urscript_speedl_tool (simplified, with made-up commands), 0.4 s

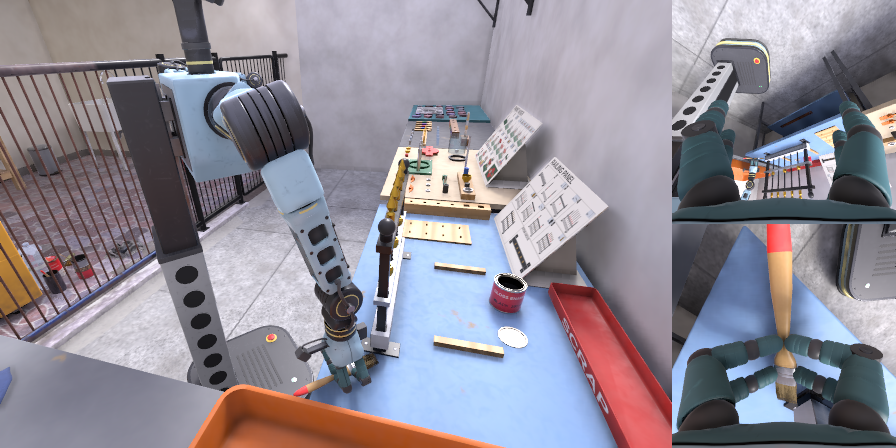R -1 597 447, 3 100 1, -44 0 90, 1, tips 18 -8 108, 19 8 108, -19 17 108, -19 -14 108. L -305 314 1402, 20 93 -32, 84 0 54, 112, tips 18 66 131, 19 -66 131, -19 -66 131, -19 66 131. Base. Camera 618, -1 47 88, 100 3 0

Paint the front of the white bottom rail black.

right: speedl(in_tool([-0.070, -0.054, 0.031, -0.01, -0.06, 0.01]), a=5)
right: rq_move(255)
right: set_thumb([0.000, 0.000, 0.000])
right: set_index([0.000, 0.000, 0.000])
right: set_middle([0.000, 0.000, 0.000])
right: set_ring([0.000, 0.000, 0.000])
left: speedl(in_tool([0.000, 0.000, 0.000, 0.00, 0.00, 0.00]), a=5)
left: rq_move(0)
left: set_thumb([0.000, 0.000, 0.000])
left: set_index([0.000, 0.000, 0.000])
left: set_middle([0.000, 0.000, 0.000])
left: set_ring([0.000, 0.000, 0.000])
set_base([0.000, 0.000, 0.000])
